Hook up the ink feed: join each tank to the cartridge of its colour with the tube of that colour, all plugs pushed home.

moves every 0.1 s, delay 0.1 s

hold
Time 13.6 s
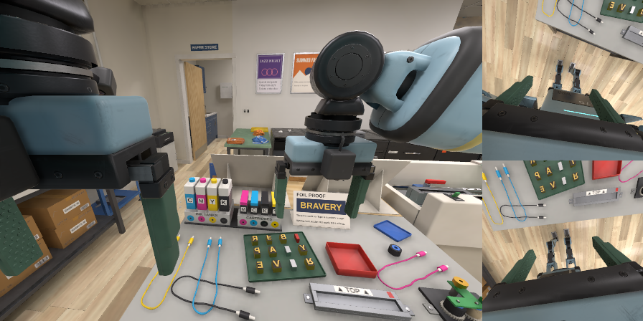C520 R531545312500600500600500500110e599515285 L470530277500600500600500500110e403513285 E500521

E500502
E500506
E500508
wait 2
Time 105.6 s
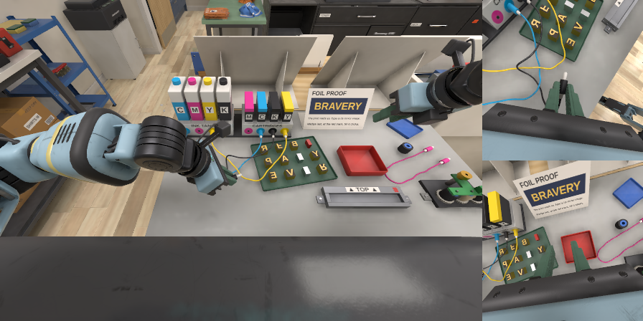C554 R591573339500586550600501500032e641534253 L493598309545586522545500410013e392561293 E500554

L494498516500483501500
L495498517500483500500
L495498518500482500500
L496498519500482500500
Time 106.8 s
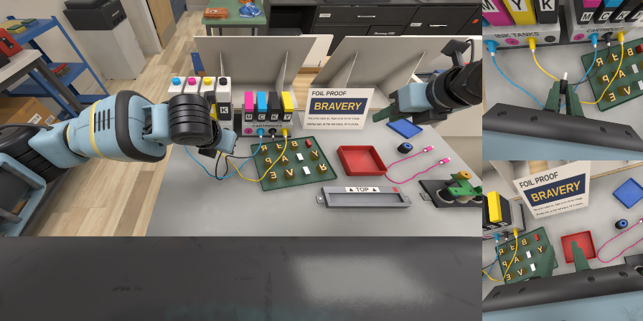C554 R591573339500586550600500500032e641534253 L487597336516587547595499469013e402561299 E500554

L496508534499486500500
L497511533499487501500
L498514530500489501500e514501506
L498517526500491500500
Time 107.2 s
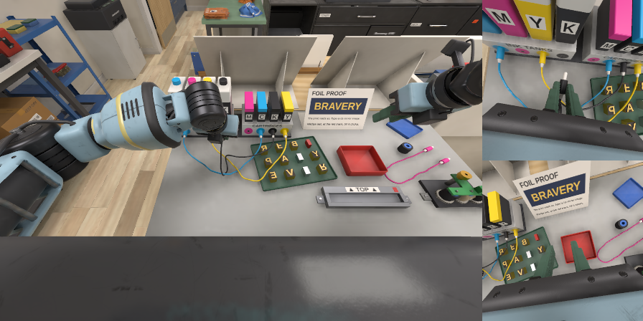C554 R591573339500586550600500500032e641534253 L486601351505588547599500490013e409562301 E500554

L498519519500493500500
L498520513500495500500
L500520508
L501517505500499500500
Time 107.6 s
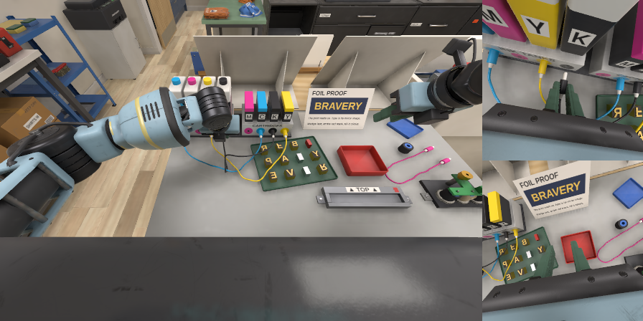C554 R591573339500586550600501500032e641534253 L485609358500588547600500499013e413564302 E500554

L500513502
L499509501
hold
hold
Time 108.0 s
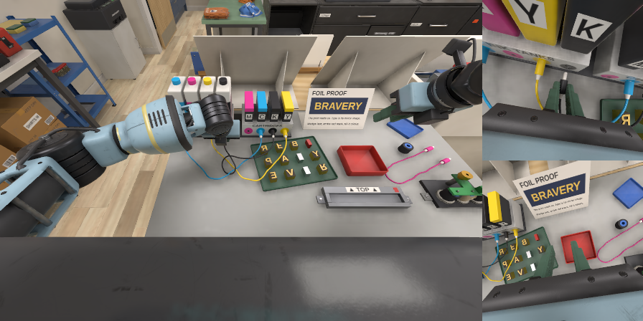C554 R591573339500586550600501500032e641534253 L485614359500588547600500500013e414567302 E500554

L500500500
hold
hold
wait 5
L501499502
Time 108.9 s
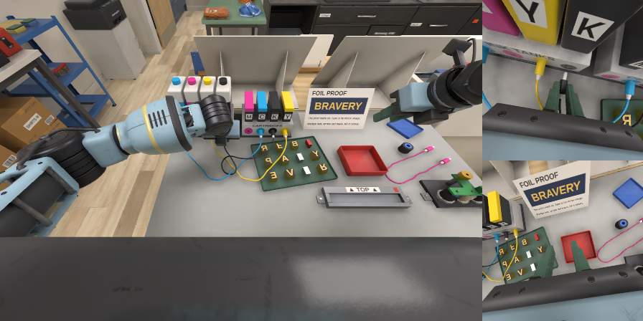C554 R591573339500586550600501500032e641534253 L485614359500588547600500500013e414567302 E500554

L502498503
L502498504
L502498504
L501499504
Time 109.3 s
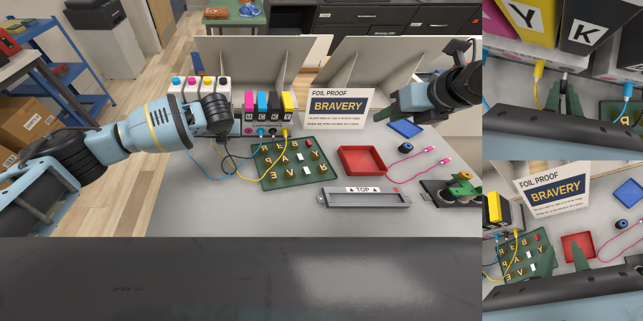C554 R591573339500586550600501500032e641534253 L485614360500588547600500500013e415567302 E500554

L501499503
L500500503
L500500504
L500500504
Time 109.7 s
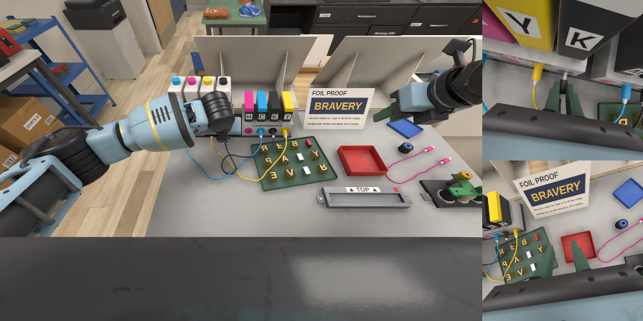C554 R591573339500586550600501500032e641534253 L486613362500588547600500500013e416567302 E500554

L500499503
L501499503
L500499504
L500499505
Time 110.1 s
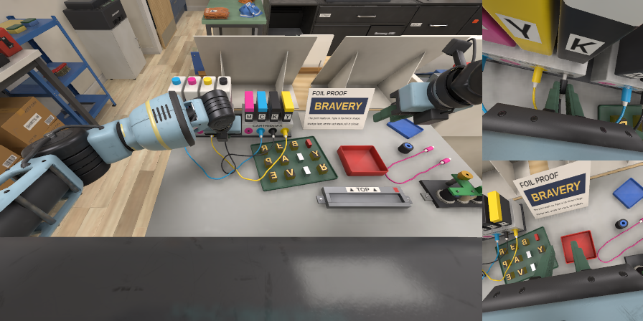C554 R591573339500586550600500500032e641534253 L486613363500589546600500500013e417566303 E500554

L500499505
L500499505
L500499505
L501499505
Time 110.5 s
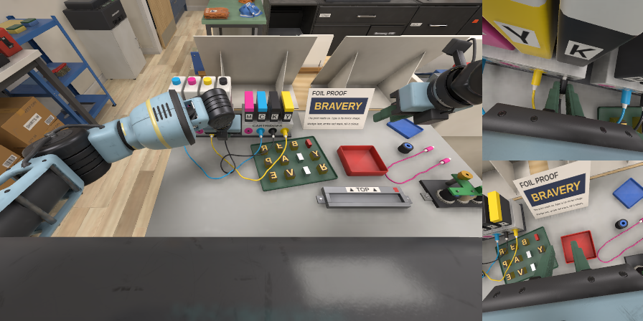C554 R591573339500586550600501500032e641534253 L485613364500589546600500500013e417566303 E500554

L501499506
L501499507
L500499507
L500499508
